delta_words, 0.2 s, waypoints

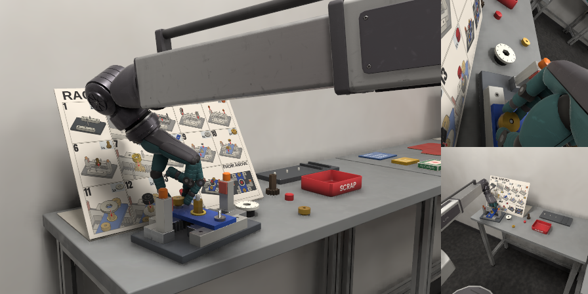R -79 216 742, 0 100 0, 97 0 24, 17, tips 17 29 122, 24 60 122, 6 62 123, -8 29 64, -17 31 56. Camera 280, 0 16 99, 100 1 0

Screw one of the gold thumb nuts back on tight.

R near 1 tipaway 0 close 15t503510497i499494499m500494498r500500499l500500501
